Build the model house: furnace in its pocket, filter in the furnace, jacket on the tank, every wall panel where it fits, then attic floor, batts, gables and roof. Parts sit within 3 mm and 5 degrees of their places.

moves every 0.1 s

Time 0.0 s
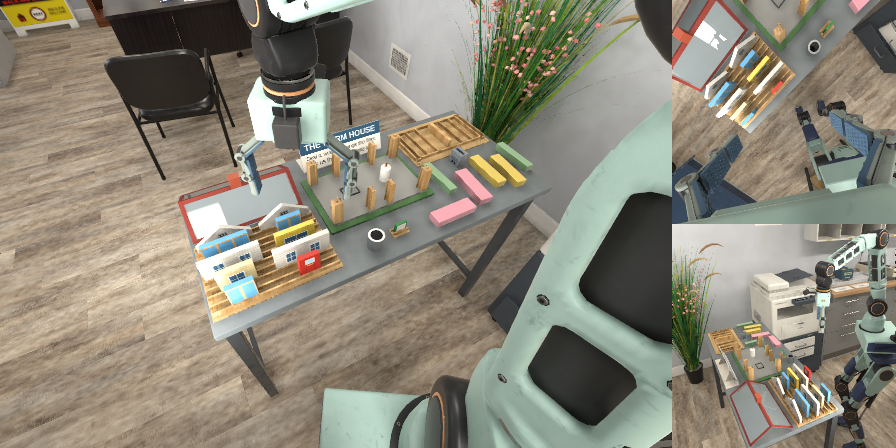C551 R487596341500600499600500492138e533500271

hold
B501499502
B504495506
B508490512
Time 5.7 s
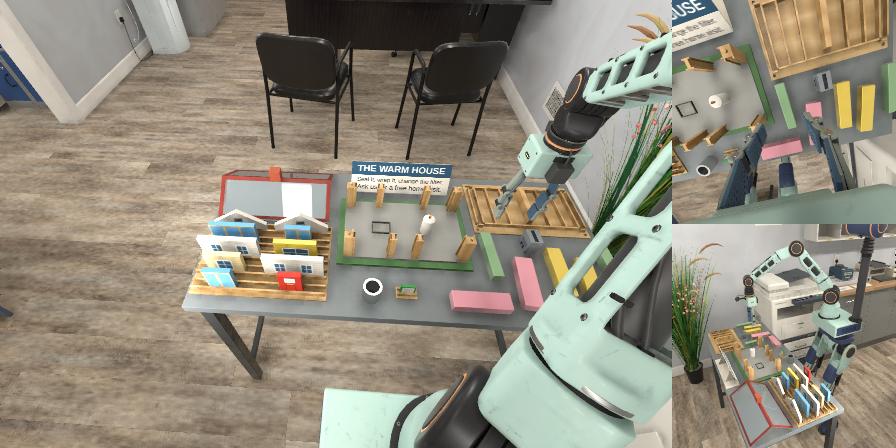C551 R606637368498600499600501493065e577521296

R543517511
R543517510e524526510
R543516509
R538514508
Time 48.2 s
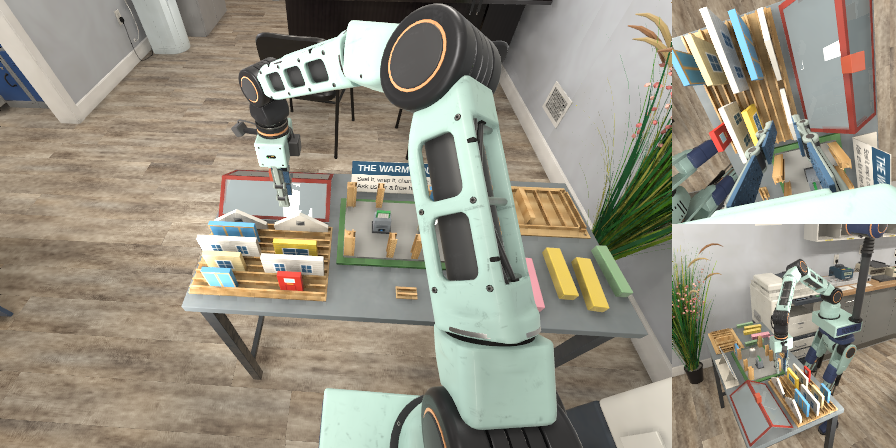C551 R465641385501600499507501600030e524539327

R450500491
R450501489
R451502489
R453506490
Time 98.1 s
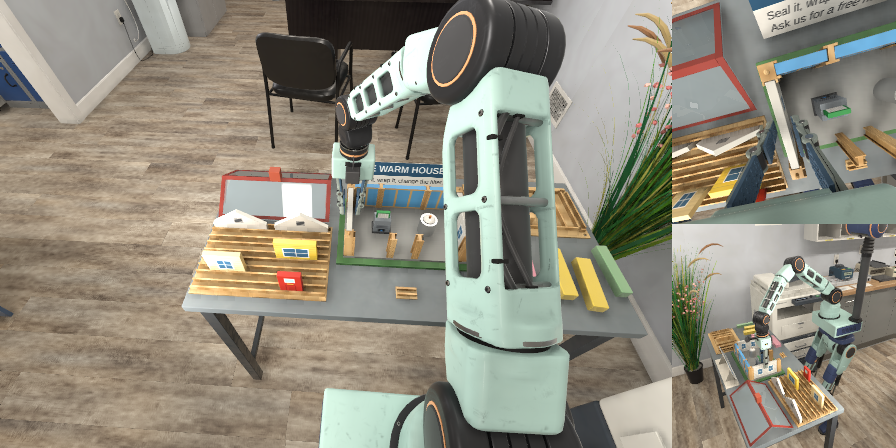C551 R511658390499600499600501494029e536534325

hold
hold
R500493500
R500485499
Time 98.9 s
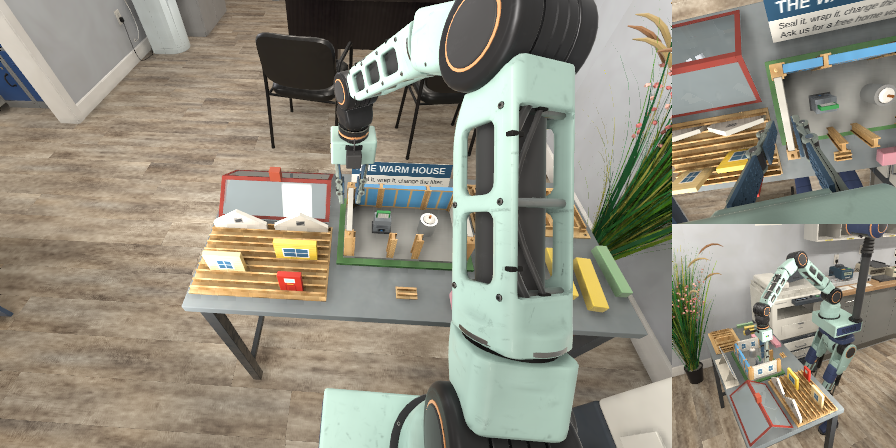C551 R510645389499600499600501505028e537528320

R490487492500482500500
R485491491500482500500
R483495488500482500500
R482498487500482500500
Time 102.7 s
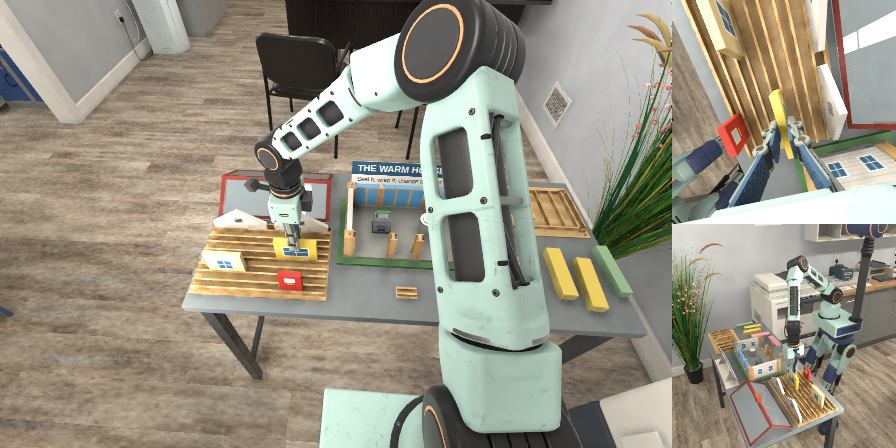C551 R474661364501600499507501600013e529534324

R500493500
R500492500
R499490500e505496498
R499487500
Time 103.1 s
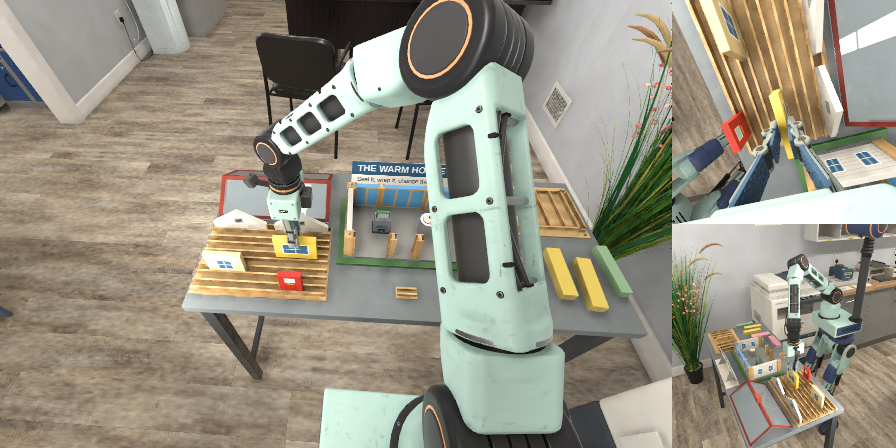C551 R474658365501600499507501600013e530532323

R500484499
R500476499
R500467500
R500459501
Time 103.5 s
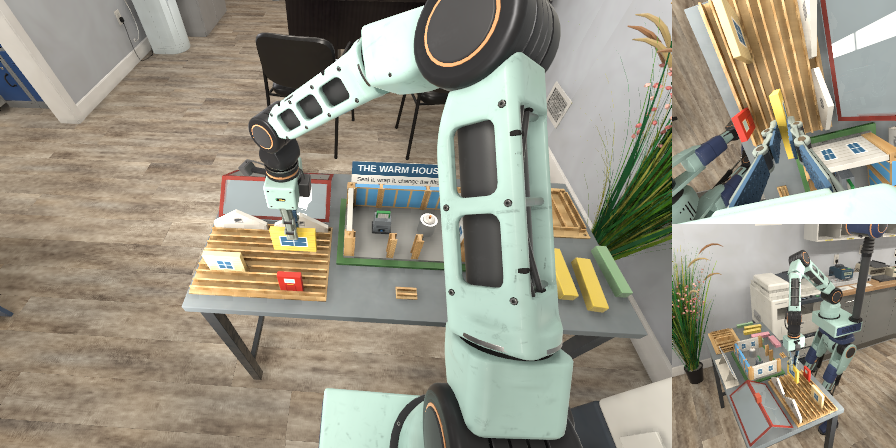C551 R474647364500600500507500600013e532527319

R502455501
R515460500
R529471499
R540484499
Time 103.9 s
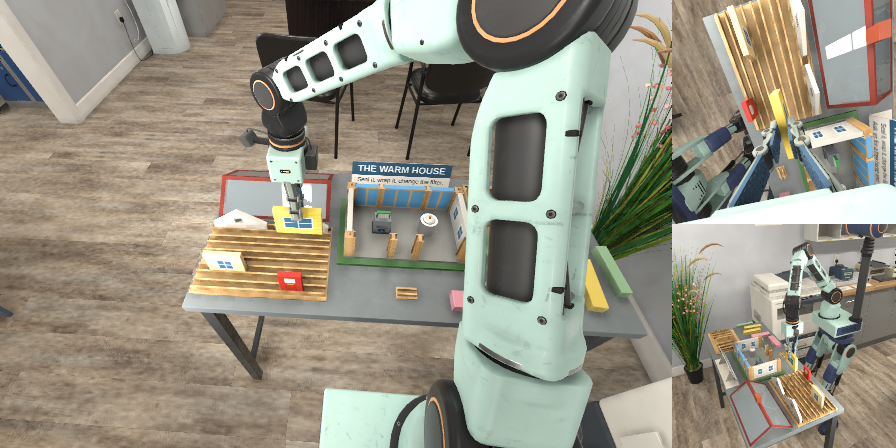C551 R478632364501600500507500600013e538519310

R546496500
R548501500e526493486
R549501500
R551500499
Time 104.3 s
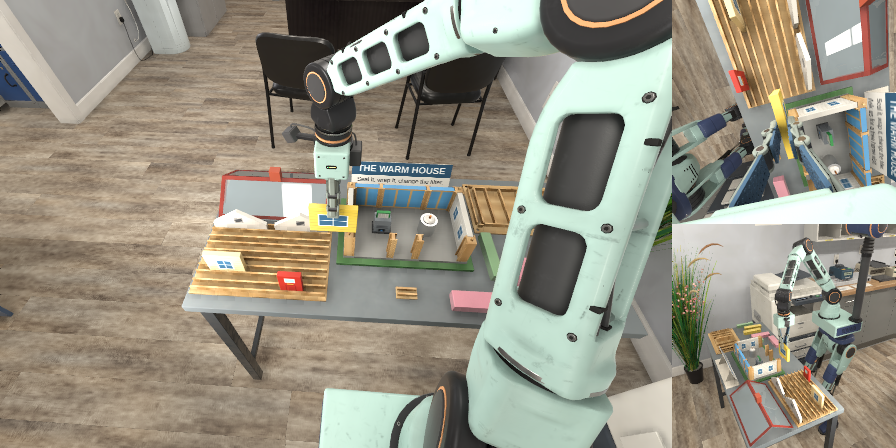C551 R501629364500600500507500600013e548515303

R550500499
R550501500
R550502502
R550502502
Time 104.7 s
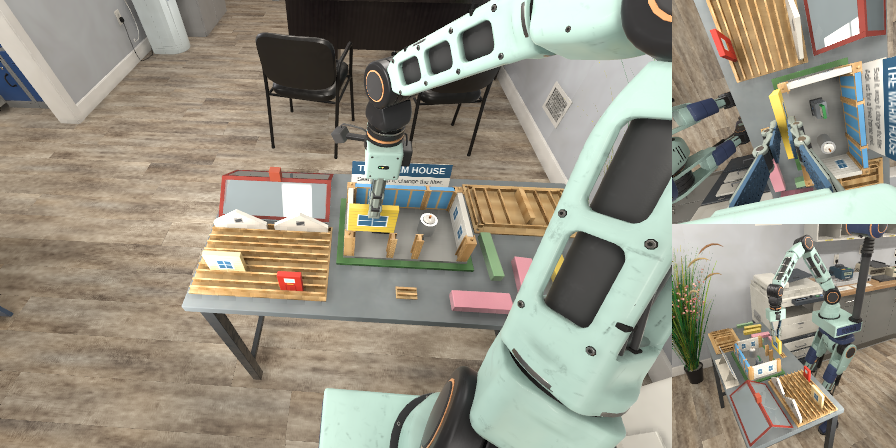C551 R520629364500600499507501600013e557512296

R551500501
R551499499
R550499499e519501488
R549499499
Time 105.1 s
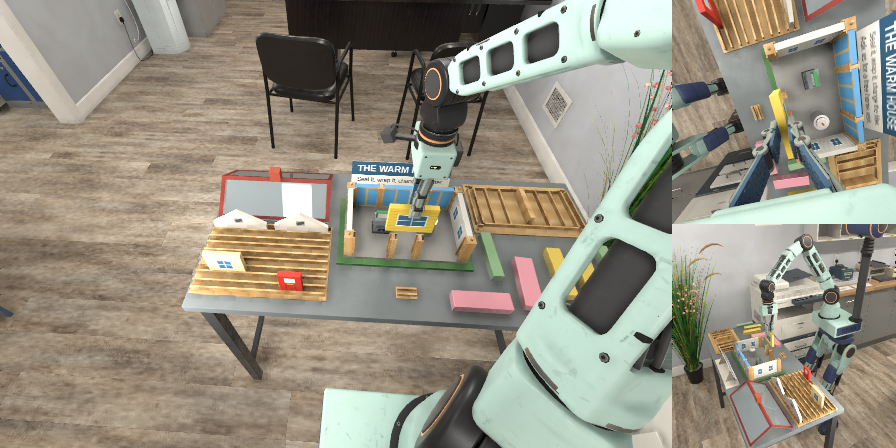C551 R545629364500600499507501600013e565512291

R547499499
R541504499
R533510500
R521514501
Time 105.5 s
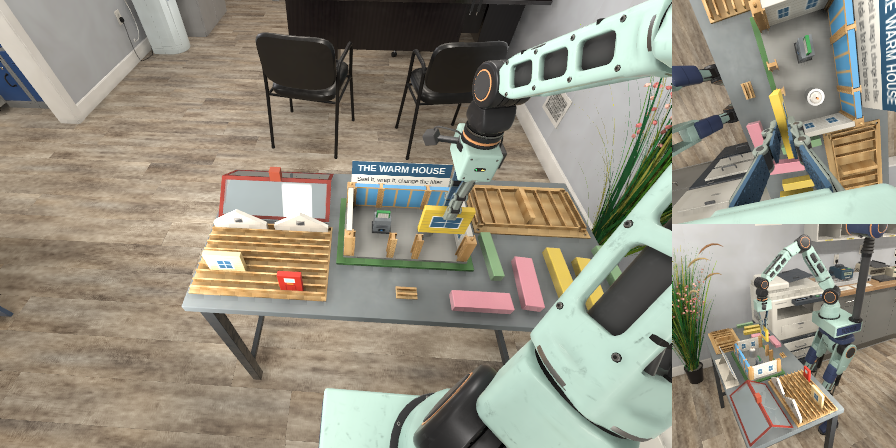C551 R562631364500600499507501600013e572514289

R509513501
R503509500
R501505499
R500503500
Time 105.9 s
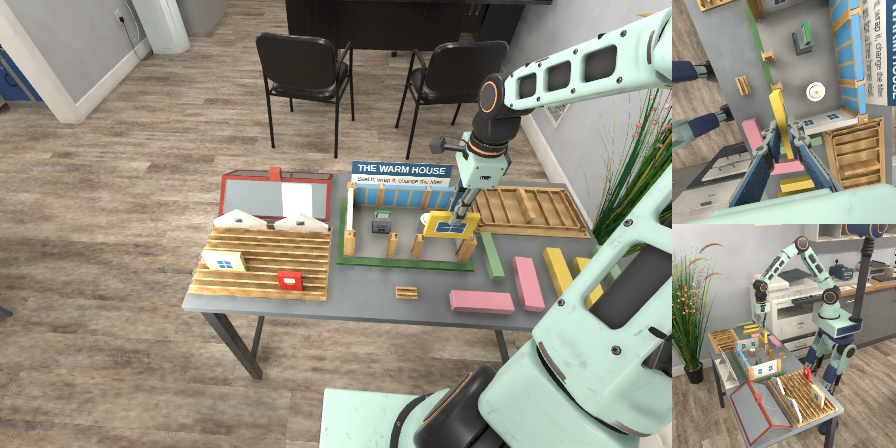C551 R566636364501600499507501600013e574516290

R499503501
R499504501
R500504500
R501503500
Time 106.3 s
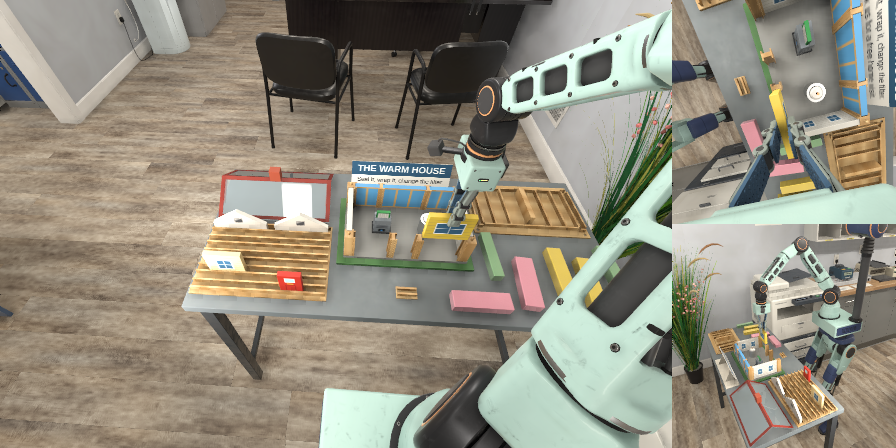C551 R566637364501600499507501600013e574517291

R501502500
hold
R500500499
hold
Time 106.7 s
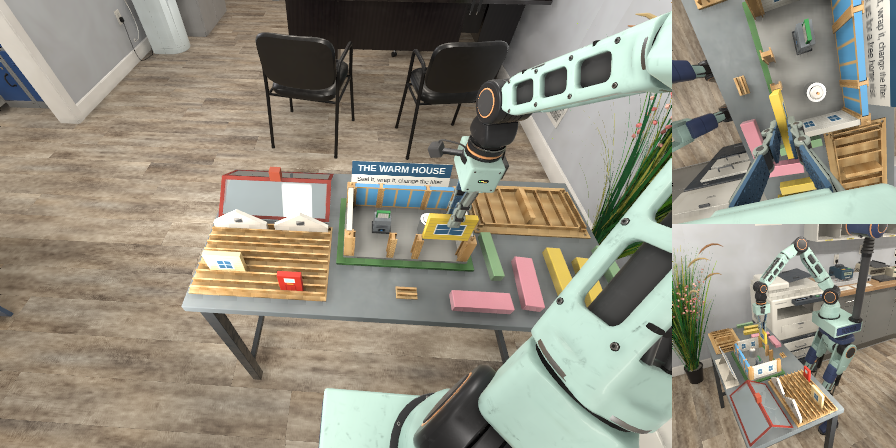C551 R566638364501600499507501600013e574517291

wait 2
R500500500
R500501499
R500502499
R500503500
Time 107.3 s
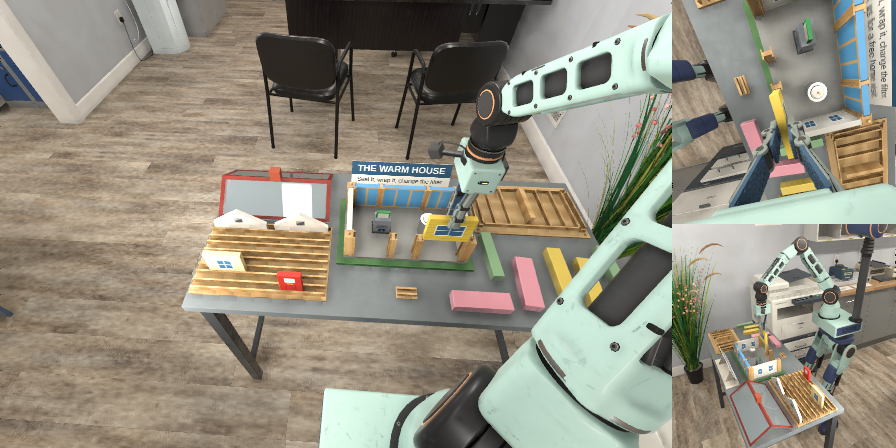C551 R566638364501600499507501600013e574517291

R500504500
R500504500
R500503499
hold
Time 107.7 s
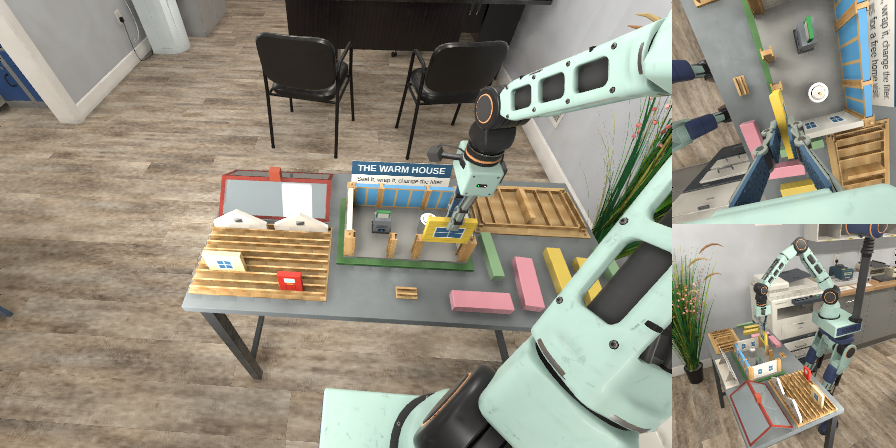C551 R566640363501600499507500600013e575517292

R500500500
hold
hold
R500502500
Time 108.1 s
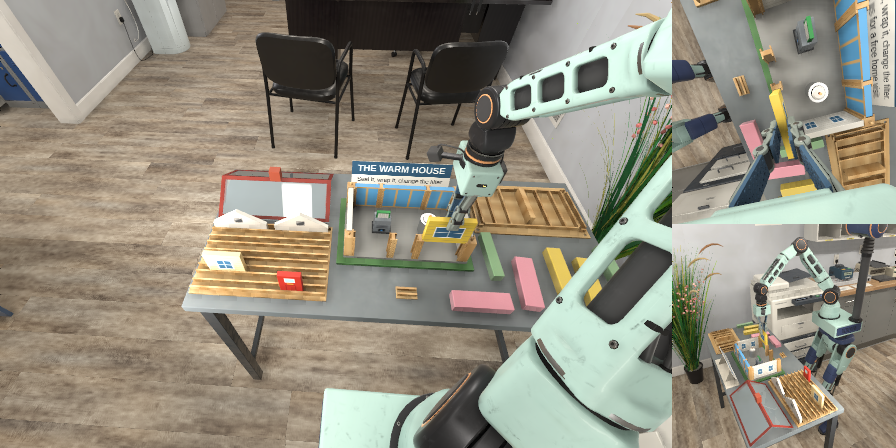C551 R566640364501600499507501600013e575517292

R500505500
R500509500
R500513500
R499516500
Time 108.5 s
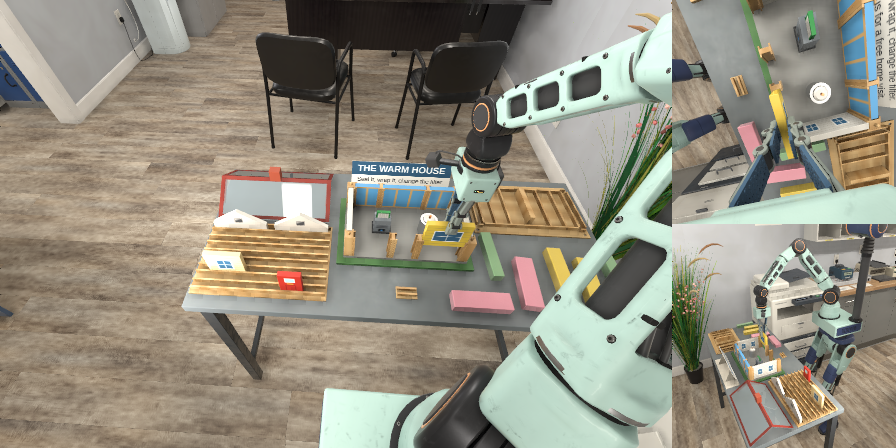C551 R566645364501600499507501600013e576519294

R499517500
R500518501
R500518501
R500516500
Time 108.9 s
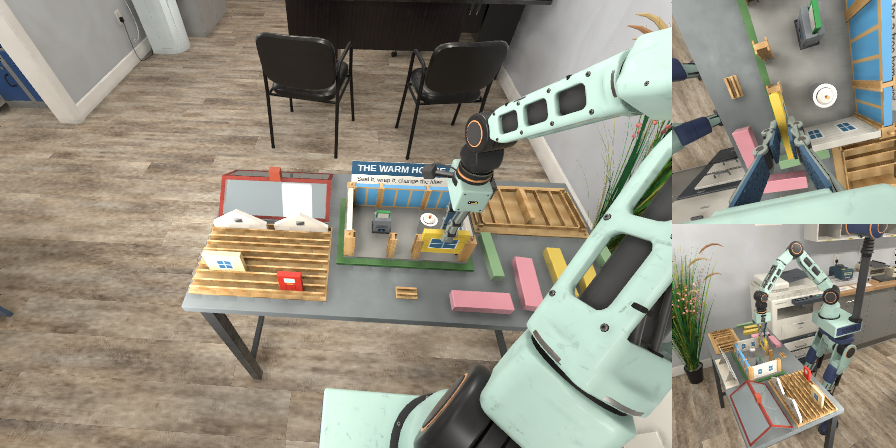C551 R566653364500600499507501600013e577523298

R500514499
R500512500
R499511501
R499508501
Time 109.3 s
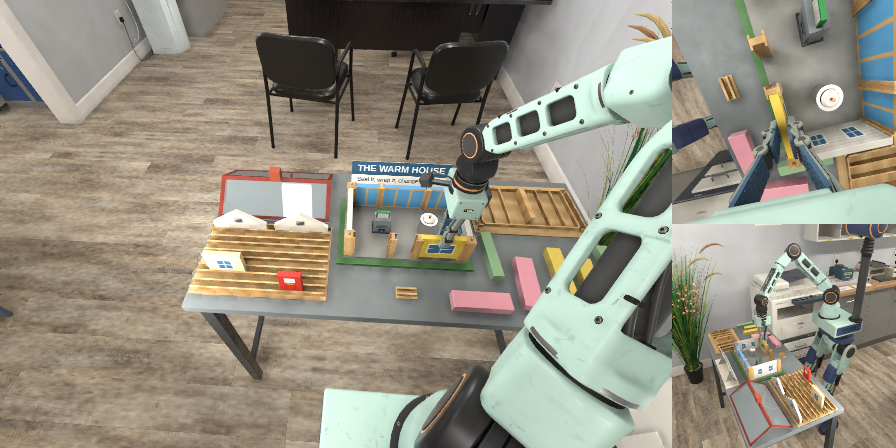C551 R566658364501600499507501600013e578525301

R499504500
R499502499
R500502499
hold
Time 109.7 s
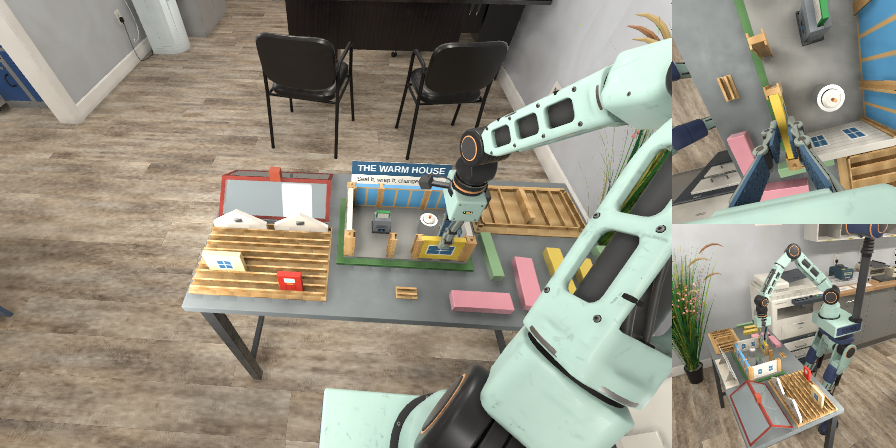C551 R566659364501600500507500600013e578526302

hold
R499501500500500500515
hold
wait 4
R500501500
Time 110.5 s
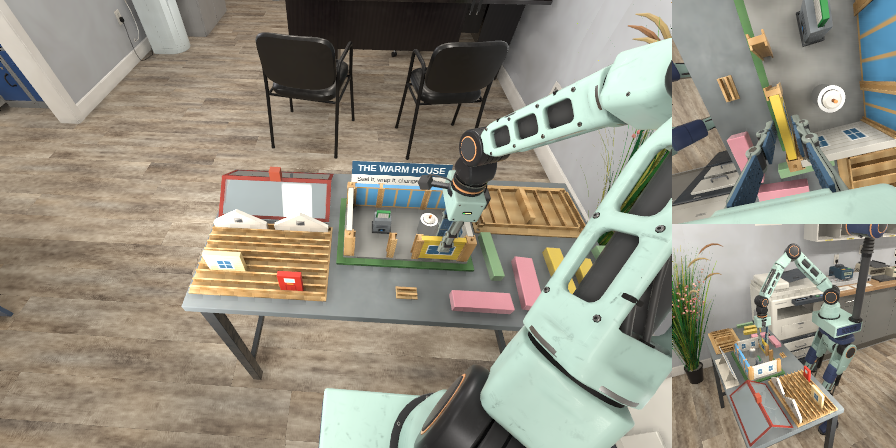C551 R565659364501600500507500600029e578526302

hold
hold
hold
R500493500
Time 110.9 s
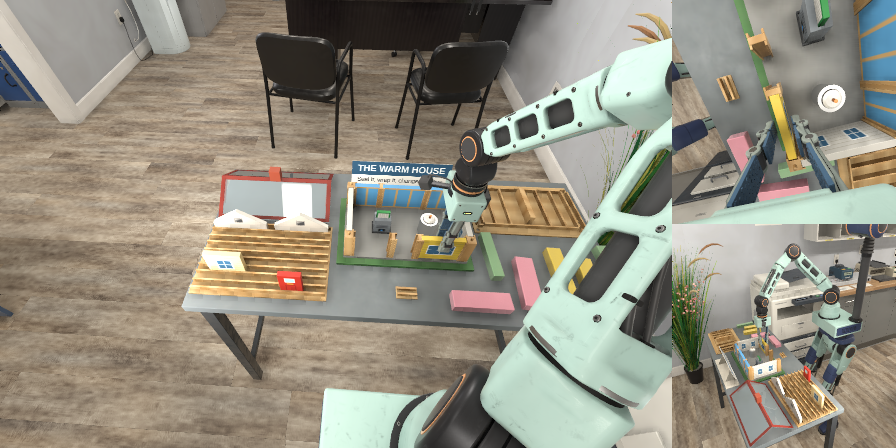C551 R566659364501600500507500600028e578526302

R500485500
R500475500e501489486
R499468499
R488467497
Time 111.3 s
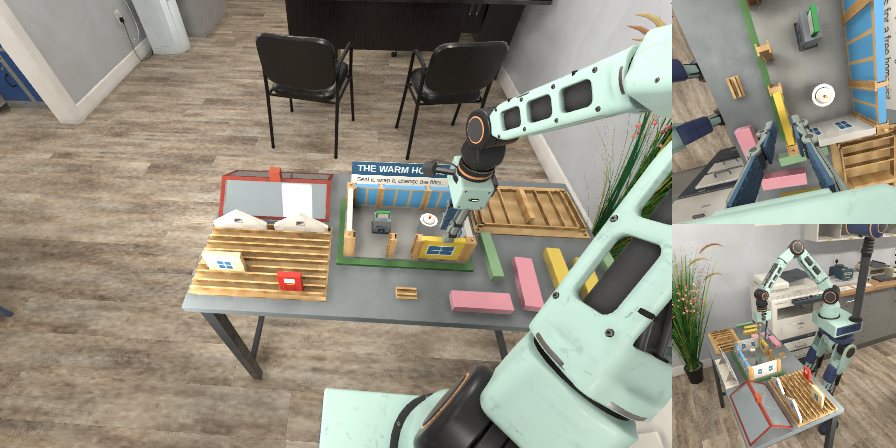C551 R565647364501600500507500600028e577521296

R473471494
R462484491
R456495488
R452501488
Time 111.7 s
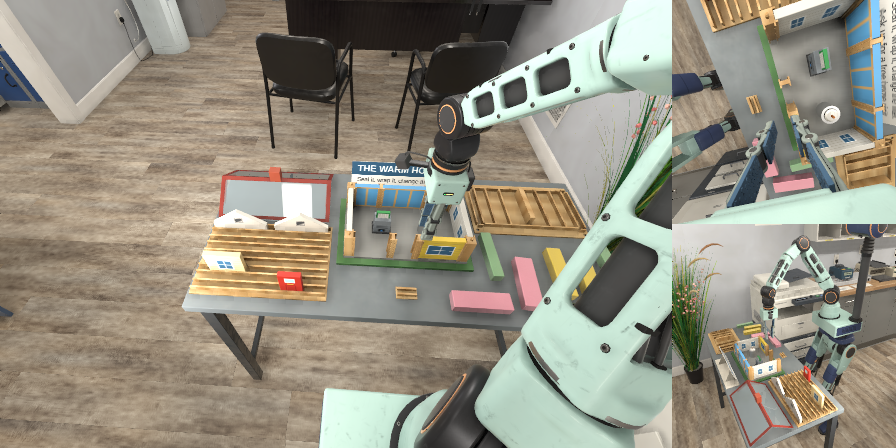C551 R548641359501600500507500600028e568515293

R450501488
R452501488
R453502489
R453502490
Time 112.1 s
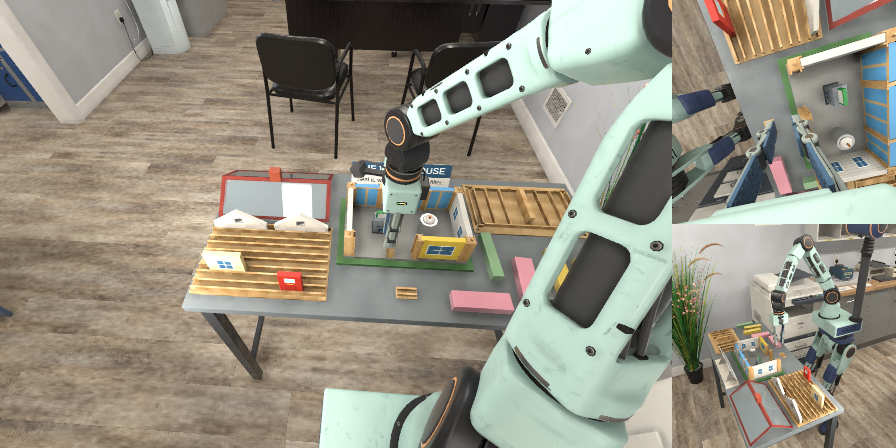C551 R526642354501600500507500600028e558512295

R453502490
R454501489
R454500489
R454499489
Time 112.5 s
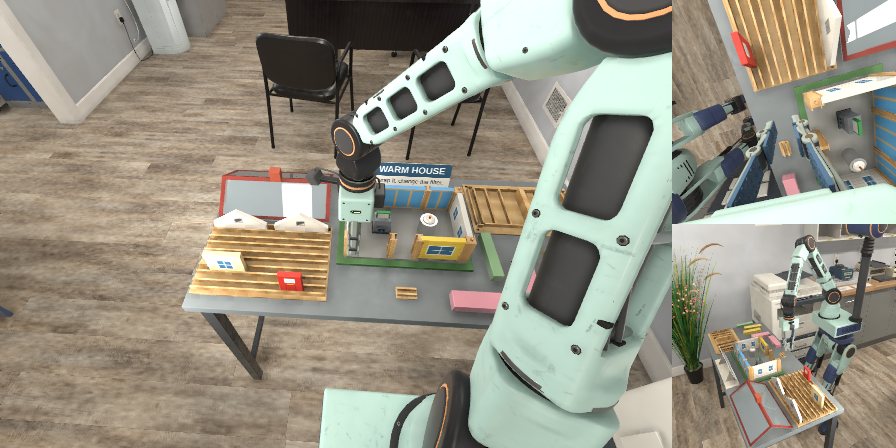C551 R506642350501600500507500600028e549512299

R453499489
R453499488e482504509
R453500487
R454502489
